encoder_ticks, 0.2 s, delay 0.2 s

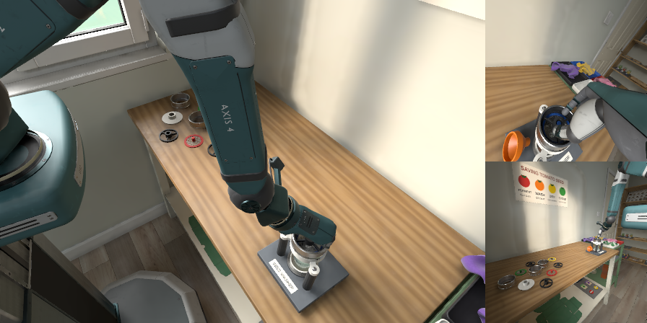R joints 28 50 120 -31 30, 533 -221 162, 26 20 -95, 62 -79 0, 14, tips 15 27 124, 15 67 125, 6 43 74. Torso joints 823. Camera 259 -436 718, 30 62 -72, 90 -43 0
2371,2618,3409,1696,2387,14,15,27,124,15,67,125,6,43,74,823

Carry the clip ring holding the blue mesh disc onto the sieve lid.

2369,2638,3399,1687,2389,14,15,27,124,16,67,126,6,43,73,823
